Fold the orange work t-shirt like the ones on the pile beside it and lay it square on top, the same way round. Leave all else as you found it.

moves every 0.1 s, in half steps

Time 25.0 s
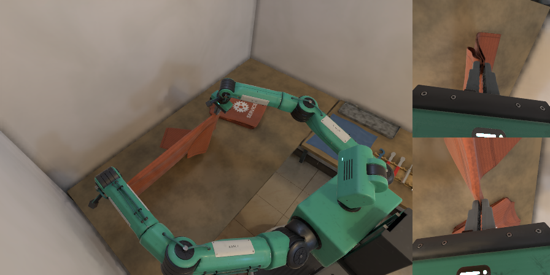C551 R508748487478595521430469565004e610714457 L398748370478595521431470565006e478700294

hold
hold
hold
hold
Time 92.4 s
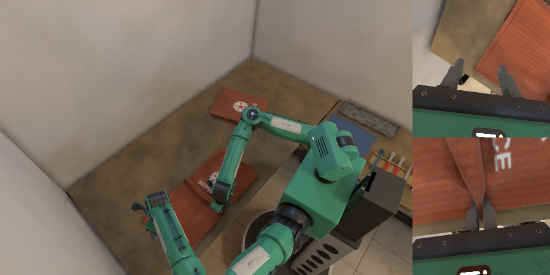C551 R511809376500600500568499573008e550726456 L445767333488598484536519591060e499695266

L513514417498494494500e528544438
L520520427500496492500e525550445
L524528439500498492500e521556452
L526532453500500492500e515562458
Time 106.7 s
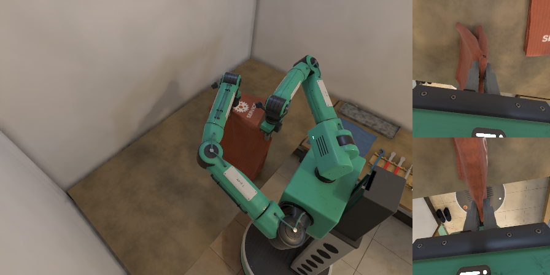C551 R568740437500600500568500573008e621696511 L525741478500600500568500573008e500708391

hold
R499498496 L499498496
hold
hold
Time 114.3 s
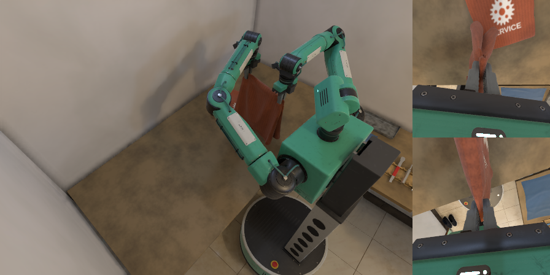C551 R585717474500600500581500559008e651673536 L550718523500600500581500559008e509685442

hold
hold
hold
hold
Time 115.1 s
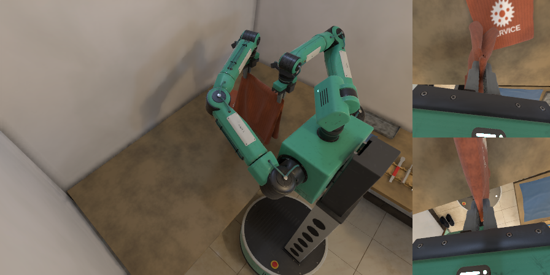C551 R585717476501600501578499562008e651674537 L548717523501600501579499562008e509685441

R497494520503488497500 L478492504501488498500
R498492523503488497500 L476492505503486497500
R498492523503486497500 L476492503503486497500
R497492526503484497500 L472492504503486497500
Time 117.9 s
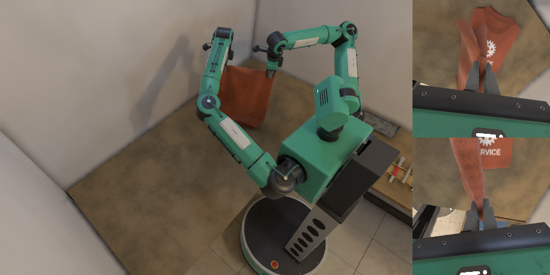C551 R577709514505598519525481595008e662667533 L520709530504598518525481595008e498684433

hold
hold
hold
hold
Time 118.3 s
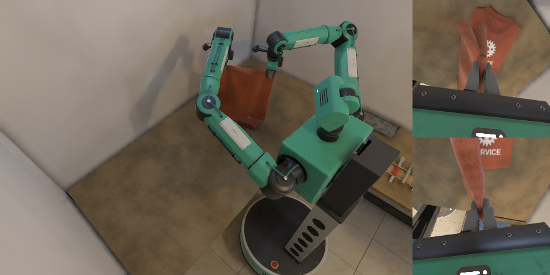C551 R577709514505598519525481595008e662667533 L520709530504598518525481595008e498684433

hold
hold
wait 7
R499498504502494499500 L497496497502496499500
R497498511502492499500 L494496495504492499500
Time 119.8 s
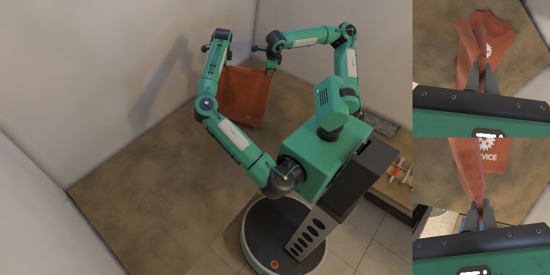C551 R576710519504598522516478596008e662668534 L517709529503597522516478596008e496684431

R494496523506486500500 L490498495504488499500e494496493
R493498525506486498500 L490496495504486499500
R491498526504486499500 L488496495504486499500
R489498526504486501500 L486498496506486498500
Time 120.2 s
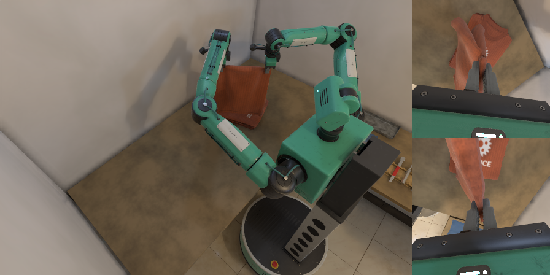C551 R574709525502597525505475597008e662670534 L515709529502597525506475597008e494683429

R488498529506484500500 L486500496506484500500
R488498529506484500500 L486498496506484500500
R486498531506484500500 L487498498506484500500
R485500534506484500500 L487498498506484500500
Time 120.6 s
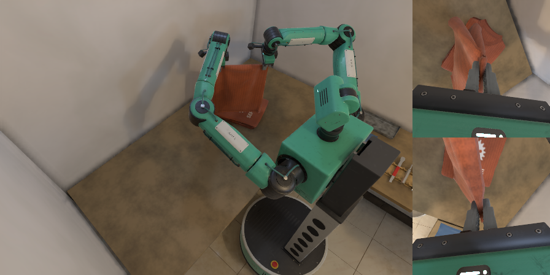C551 R571710533499596529494471595008e662672536 L512709529498596530495470595008e492684426

R483500534506482500500 L485500498506482500500
R481498535507482502500e494504502 L485498498506482500500
R480498537509482502500 L485498500506482500500
R480498537509482502500 L485498500506482500500
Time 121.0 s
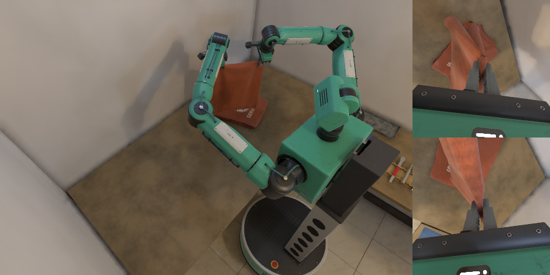C551 R567710541494594533481466592008e662673536 L509710530494594533482466592008e491684424

R478498538507482502500 L484500501507482502500
R476498538507482502500 L484500503507482502500
R474500541509482502500 L487498504507482502500e501494498
R473500541509480502500 L486498502507480502500
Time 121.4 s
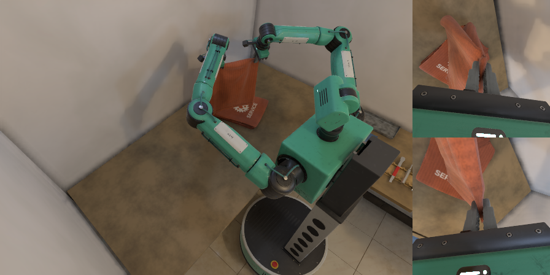C551 R561710550488592537469461587008e660675537 L505710531487592536470461587008e490683423

R472500539507480502500 L486498502507480502500
R470500540507482504500 L485500504507482502500
R469500542507482504500 L485502506507482504500
R469502542507480504500 L485502506507480504500
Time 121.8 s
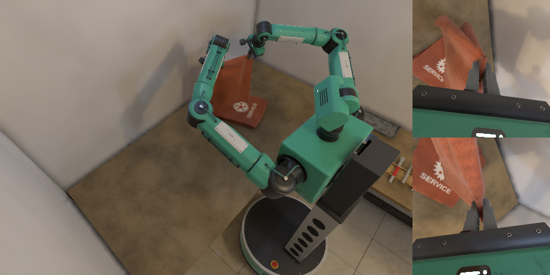C551 R555711560481590539458457580008e658678539 L502711533480590539459456580008e490682423

R468500541507480504500 L487500506509480504500
R466500541507480504500e480508504 L487500506507480504500
R466500539507482504500 L487500506507482504500
R466500539508482506500 L487502506507482504500
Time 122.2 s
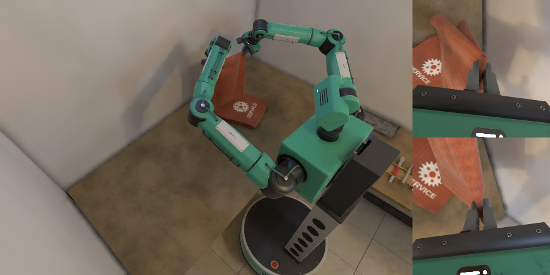C551 R547712570472588540449452571008e654680539 L499711535471587540450451571008e491682424

R466500539508482506500 L488502508507482504500
R466500539507482504500 L488500510506482505500
R465500537506482505500 L488500510506482505500
R464500535506482507500 L490500509506482505500
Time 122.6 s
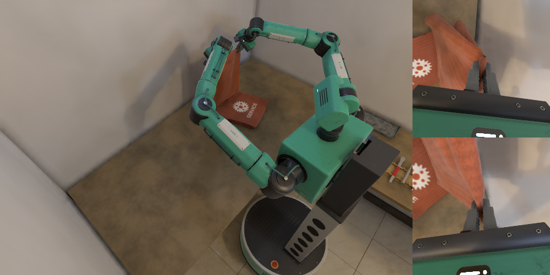C551 R539713579464585539442447562008e650683540 L496712538463584539443446562008e493682426

R464500535506482507500 L490500509506482505500
R464500535506482507500 L490500509506482505500e520498517
R464502533506484507500 L488502510506484507500e520498519
R466504533506484507500 L489502512506484507500e520502519
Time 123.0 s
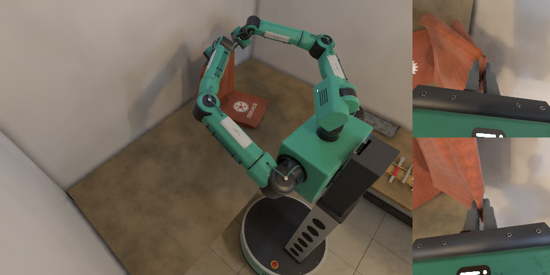C551 R531714587455582537437442552008e645687541 L494713541455581537438442552008e497681430

R463504532506484505500 L489504512506484505500
R463506532506486505500 L489506514506486505500
R463506532506486507500 L487508514504486505500
R465506531504486507500 L487508514504486505500
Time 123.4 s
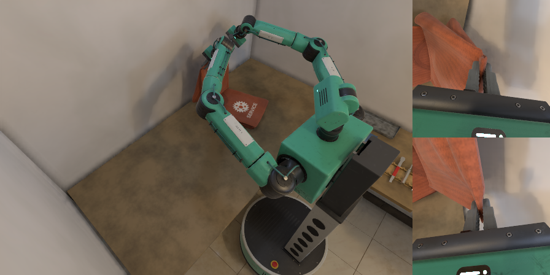C551 R523716595448579534434438542008e638691541 L491715545448579534435438543008e501682434

R469506528504488505500 L489506512504486505500
R468506526504488505500 L491506511504488505500
R469504524504488505500 L489506512504490505500
R471504521504490505500 L491506511504490505500
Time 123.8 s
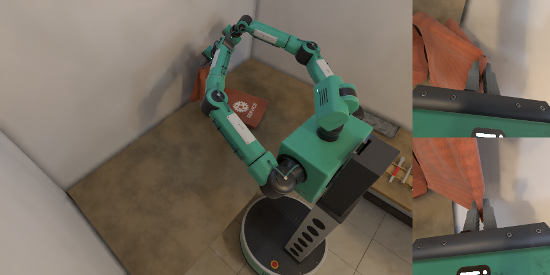C551 R516717601443576530432435535007e629694540 L489717548443576531433435536008e505684438

R474504518504492505500 L492504509504490505500
R477504515504492505500 L494502508503490503500
R488502508 L497500503502494501500
hold
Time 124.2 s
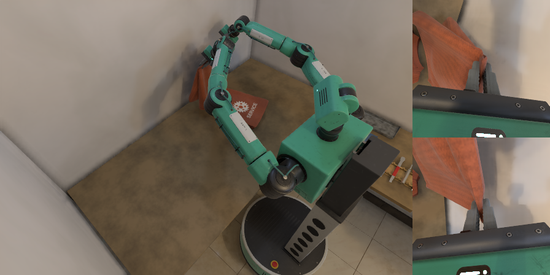C551 R512719605440574528433433532007e622697538 L488718551440574529433433532008e509685442

R501494496
L498496494
hold
hold
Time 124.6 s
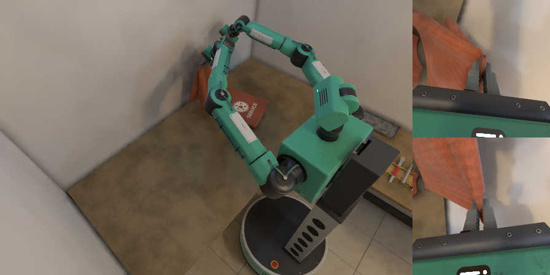C551 R512719605440574529433433532007e622697538 L487718550440574529433433532008e509685441

hold
hold
hold
hold
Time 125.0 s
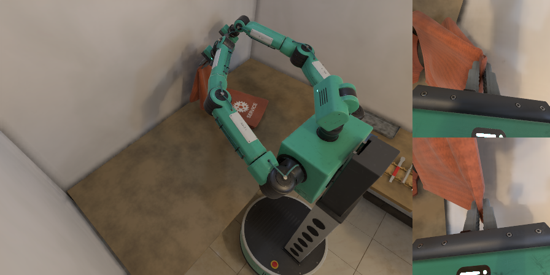C551 R512719605440574529433433532007e622697538 L488718550440574529433433532008e509685441

hold
hold
hold
hold
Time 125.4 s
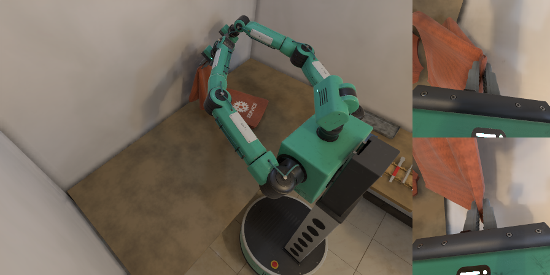C551 R512719605440574529433433532007e622697538 L487718550440574529433433532008e509685441

hold
hold
hold
hold
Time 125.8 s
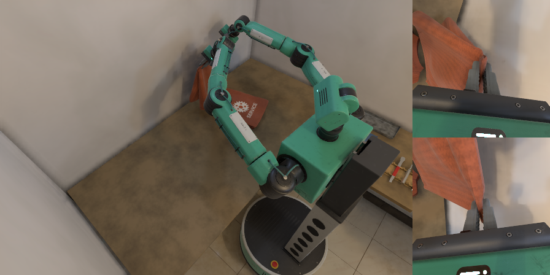C551 R512719605440574529433433532007e622697538 L487718550440574529433433532008e509685441

hold
hold
hold
hold
hold
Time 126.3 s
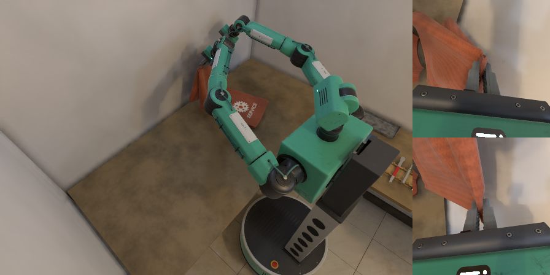C551 R512719605440574529433433532007e622697538 L487718550440574529433433532008e509685441

hold
hold
hold
R503506495 L499508498
R503514497 L498518499
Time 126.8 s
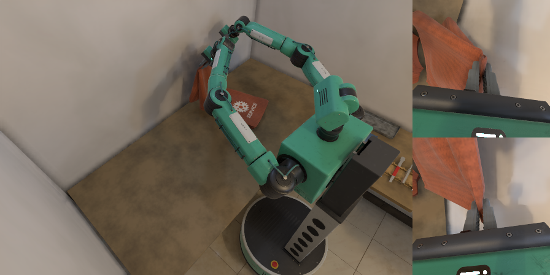C551 R512720604440574529433433532007e623697539 L487719551440574529433433532008e509686442

R504520499 L496524499
R504522499 L496524499
R505522496 L497522497
R507520496 L501522496
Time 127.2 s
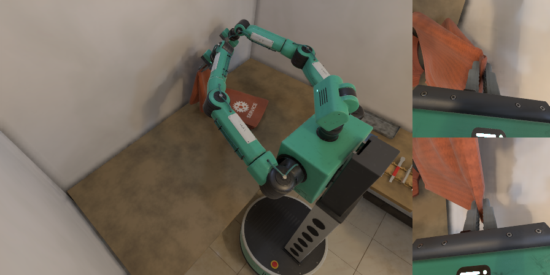C551 R513725605440574529433433532007e625700540 L487725551440574529433433532008e508689442

R510520493 L501524496
R516520489499500498500 L505524494e502514506
R523522487 L512522490e501506504
R528520481 L519520486499500498500
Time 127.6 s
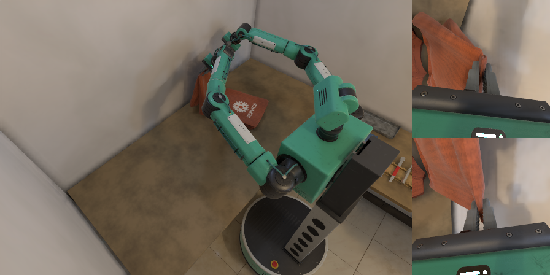C551 R517730604440575529432434532007e630702542 L488731550440574529433433532008e507690442

R530520481499498498500 L524522483
R528522481e527506507 L528524481
R526524482499500498500 L526524482
R526522482 L527524484499500498500
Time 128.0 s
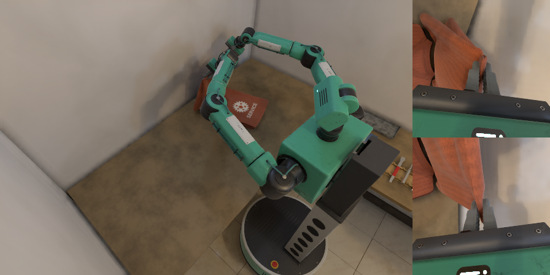C551 R523736600441576528431435532007e638703544 L494736547440575528432434532008e505691441

R528522481 L528524483
R528522483499500498500 L528524483499500498500
R530524483 L528524483
R530524483499498498500 L530524483499498498500
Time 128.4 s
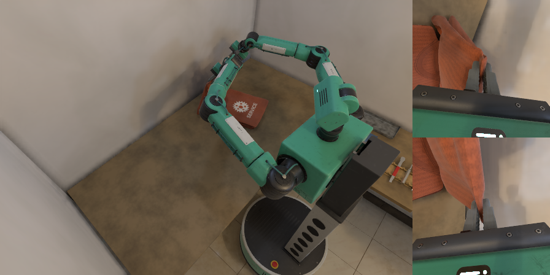C551 R529742597442576528431436532007e646705545 L500742545441576528432435533008e503693440

R532524482 L532526480
R530522483499500498500 L530524481499500498500
R519514488 L517514487e500504500
R506502492 L506502492
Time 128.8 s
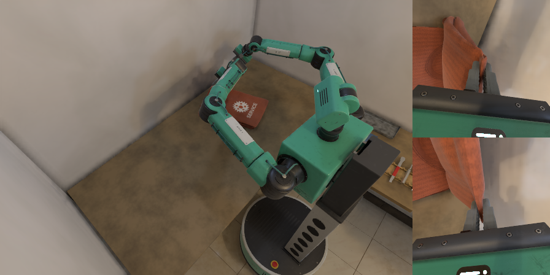C551 R535746595443577528430436533007e653707546 L505746542442576528431435533008e503694440

hold
hold
hold
hold
hold
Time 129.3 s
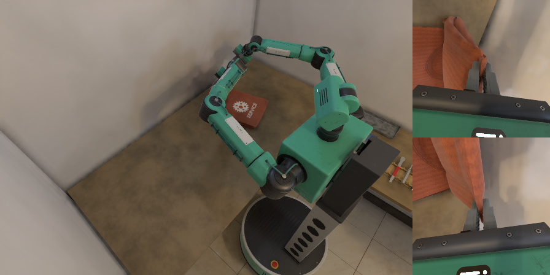C551 R535746595443577527430436533007e653707546 L506746542442577528431436533008e503694440

hold
R499496498
hold
R501496496
R501496496
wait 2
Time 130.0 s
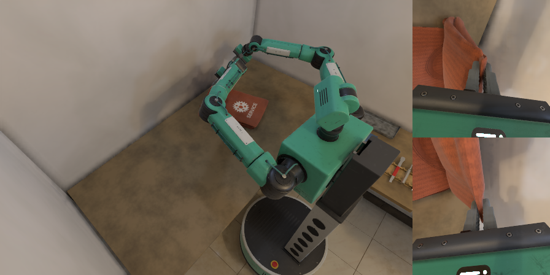C551 R535746595443577527430436533007e653706546 L506746542442577528431436533008e503694440

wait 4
R499494496 L499496498
R495492497 L496494499
R491490498 L493492498
R489488499 L491488498
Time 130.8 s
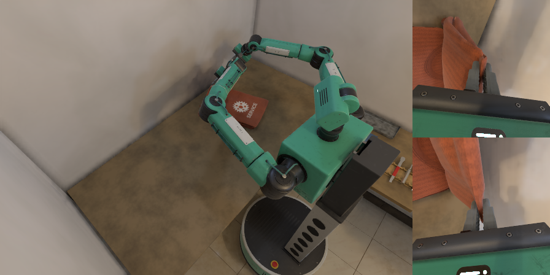C551 R533744596443577527430436533007e652706546 L505746542442577527431436533008e503694440

R489486499 L490486501
R488482501501500502500 L490484501
R484480503 L488482501
R484478503 L486478502502500501500
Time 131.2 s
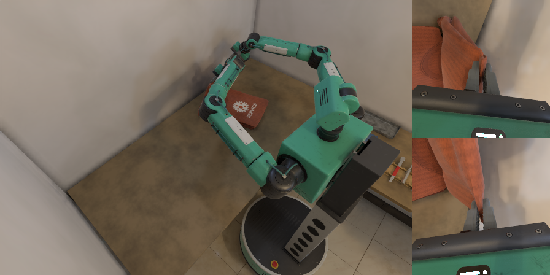C551 R530741597442577527430436533007e649705545 L502742544442577528431436533008e503693440

R482476503502500501500 L484478503
R480474504 L482478503
R481474506 L485478504
R481474506501500502500 L485476506501500502500
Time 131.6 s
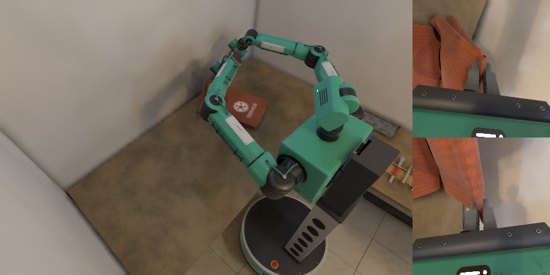C551 R526737598442576528431435532007e644704545 L498738545442576528431435533008e503692440

R483474507 L485474506
R484472509 L485474506
R483470507502500501500 L485474506502500501500
R483470507 L486472508
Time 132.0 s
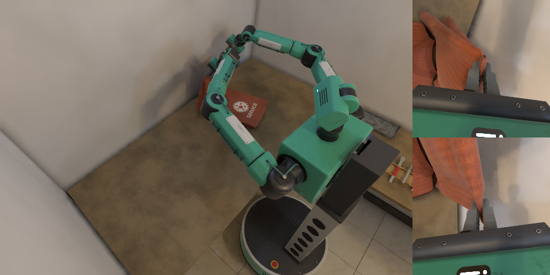C551 R522731601441576528432435532007e639702544 L495733547441575529432434532008e505691440

R485468506 L488472508
R488468508501500502500 L489472505501498502500
R488470508 L489472505e519492507
R488472508502500501500 L489474505502500501500
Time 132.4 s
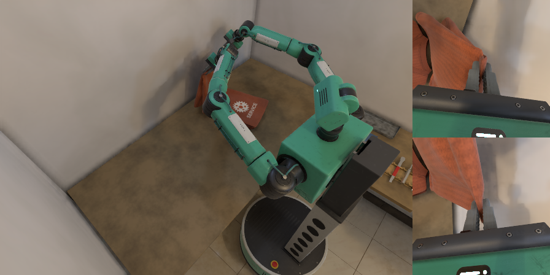C551 R519725604440575528432434532007e633700542 L492727550440575528432434532008e507689442

R487472506502500501500 L489478505
R489476505 L487480506501500502500
R490482507 L490482509
R492484509 L495486510
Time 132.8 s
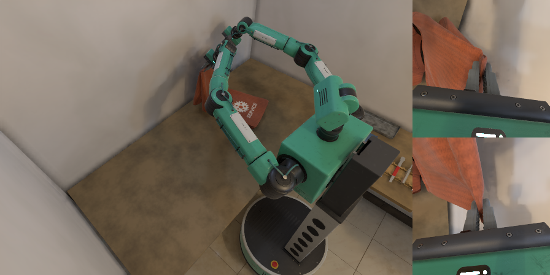C551 R517721606440575529432434531007e628698540 L490724552440574528433433532008e510688443

R494486508 L496490507
R495486506 L497492505
R497490505 L497492503
R499492502 L499494502
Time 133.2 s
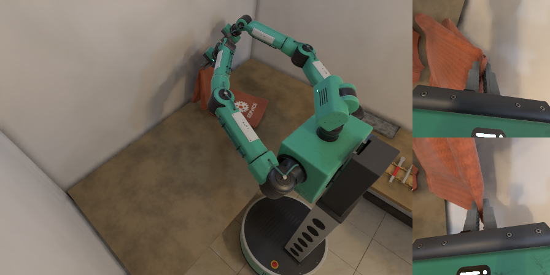C551 R516719608440575529432433531007e624697539 L489723554440574528433433532008e512688445

L500496500
hold
hold
hold
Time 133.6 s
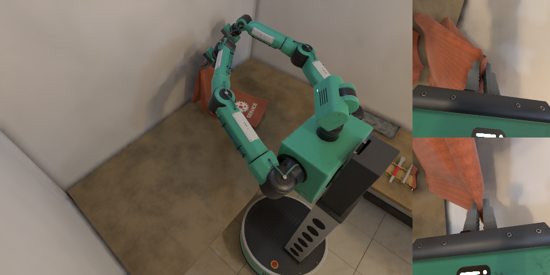C551 R516719608440575529432433531007e623697539 L489723555439574529433433532008e513689446

hold
hold
L500498494
hold
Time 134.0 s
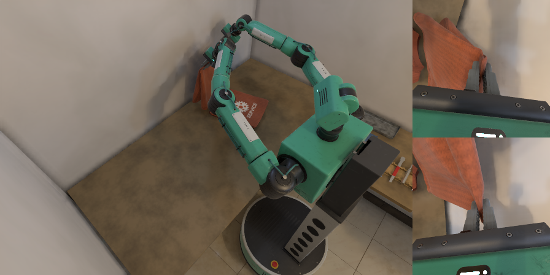C551 R516719608440575529432433531007e623697539 L489723555439574529433433532008e513689445

hold
hold
R499506490 L498504492
R497514488 L495514489
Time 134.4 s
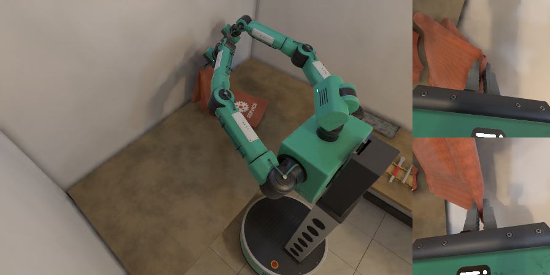C551 R515720608440575529432433532007e624698539 L489724554439574529433433532008e512689445

R495520489 L495520489
R495520489 L495520489
R499520490 L499518490
R505520490 L506518492
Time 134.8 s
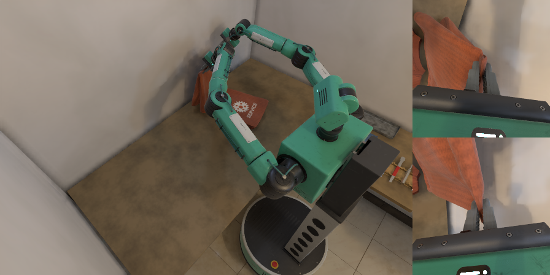C551 R514725606440575529432433531007e625700540 L488728553439574529433433532008e509691444

R512520490 L512520490
R518520491500500500500 L515520487499500498500
R521520486499500498500 L519520486
R524522483 L522520483e498504501
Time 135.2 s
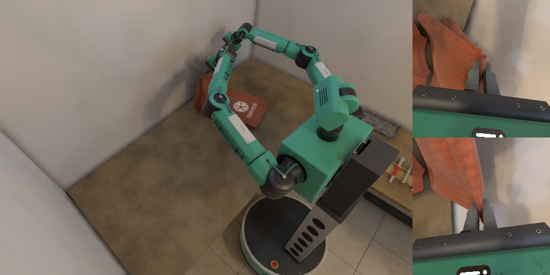C551 R518731605441575529432434532007e631702542 L492734551440575528432434532008e508692443

R526522482 L524522483499500498500
R527522484498498499500 L525522484
R527522484 L527522484
R526522482499500498500 L525522484499500498500
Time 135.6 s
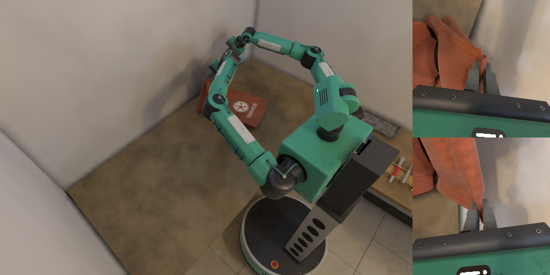C551 R524736602441576528431435532007e639704544 L498739548441575528432434533008e506692442

R528522483 L525522484
R528522481 L526522482
R530524481e530504504 L528522481499498498500
R532524480499500498500e528506504 L528522481
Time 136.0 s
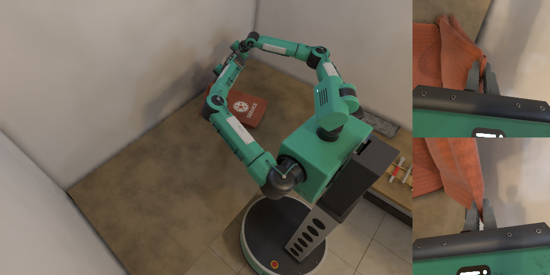C551 R530742599442576528431435532007e647705545 L503744545442576527431435533008e505694442

R532522480e530508502 L530522481499500498500
R532522480499498498500e526510503 L528524481e501508502
R532524480 L529526479499500498500
R532522480499500498500 L532522480499500498500
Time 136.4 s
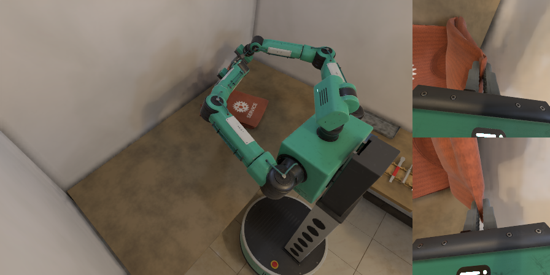C551 R537748595443577527430436532007e655707546 L510750542442577527431436533008e504695442

R534528480 L531526478
R532526480 L532524480499500498500
R534526480498500499500 L532524480
R534526480 L531524478
